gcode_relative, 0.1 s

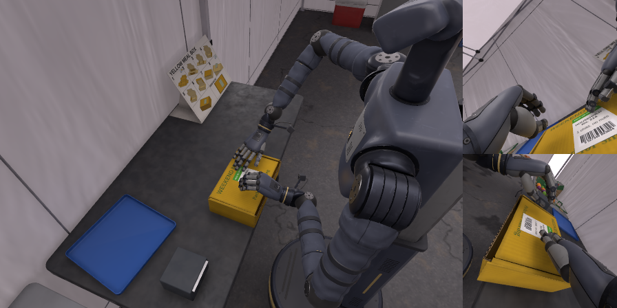R 431 -180 817, 5 13 -99, 35 93 14, 29, tips 56 104 74, 27 143 97, 0 153 102, -18 144 98, -40 123 85. L 415 5 901, 87 1 -49, -49 0 -87, 11, tips 14 -33 124, 21 -60 125, 4 -59 126, -12 -60 121, -27 -62 109. Base. Camera 218 621 1759, 25 -63 -73, -94 -34 -3

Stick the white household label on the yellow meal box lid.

T1 G91 G1 X9.9 Y2.0 Z-0.4 A0.0 B0.0 C0.0 S14.3
T1 M100 (middle) 0.9 0.2 -0.1
